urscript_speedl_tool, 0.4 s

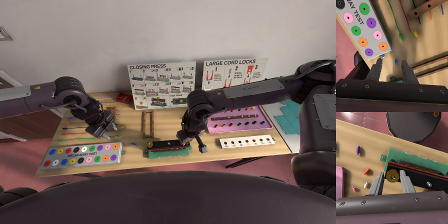R 96 566 202, 0 100 0, -90 0 -44, 35. L -281 534 232, 0 100 0, 40 0 92, 42. Base. Head -2 56. Camera 691, 0 83 55, 100 0 0

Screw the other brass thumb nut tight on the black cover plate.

speedl(in_tool([-0.001, 0.000, 0.000, 0.00, 0.01, -1.82]), a=5) # right
rq_move(173) # right
speedl(in_tool([0.000, 0.000, 0.000, 0.00, 0.00, 0.00]), a=5) # left
rq_move(157) # left
set_base([0.000, 0.000, 0.000])
set_head([0.00, 0.00])
